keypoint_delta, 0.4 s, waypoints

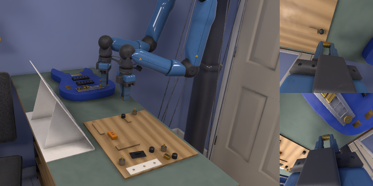R -151 543 1363, 0 100 -1, 10 1 99, 24. L -34 543 1202, 0 100 0, -57 0 82, 24. Base. Camera 652, 3 40 92, 100 -7 0

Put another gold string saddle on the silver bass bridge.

R501500497501499515498499489 L501500498507500489493500511 B502472460
